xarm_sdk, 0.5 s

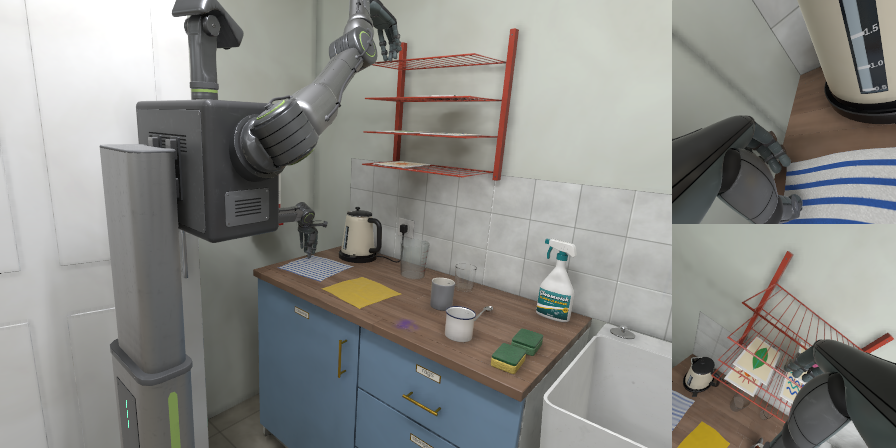R 710 35 1715, 0 0 -100, 100 0 0, 114, tips 18 -13 147, 25 124 148, 5 125 149, -15 125 145, -33 123 122. L 815 459 884, -2 5 -100, -82 -58 -1, 40, tips 18 -27 148, 25 -85 149, 5 -85 149, -15 -86 145, -32 -88 130. Camera -463 -955 1497, 69 68 -24, 70 -71 3
right.set_servo_cartesian([709.9, 35.2, 1714.8, -179.9, 0.1, 90.0])
right.set_gripper_position(850)
right.move_thumb(17.7, -12.6, 147.0)
right.move_index(25.1, 124.1, 148.4)
right.move_middle(4.7, 124.6, 149.1)
right.move_ring(-14.9, 125.1, 144.7)
right.move_little(-33.4, 122.9, 122.4)
left.set_servo_cartesian([815.1, 458.5, 883.5, -179.2, 2.7, -54.6])
left.set_gripper_position(300)
left.move_thumb(18.2, -26.6, 148.3)
left.move_index(24.9, -84.7, 148.8)
left.move_middle(5.0, -84.8, 149.1)
left.move_ring(-14.8, -85.5, 144.7)
left.move_little(-32.5, -87.6, 130.1)

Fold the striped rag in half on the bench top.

right.set_servo_cartesian([709.4, 34.9, 1715.1, -179.9, 0.1, 90.0])
left.set_servo_cartesian([814.4, 458.5, 877.7, -179.1, 2.3, -54.6])
left.move_middle(5.0, -85.2, 149.1)
left.move_ring(-14.8, -86.0, 144.8)
left.move_little(-32.7, -87.2, 130.2)
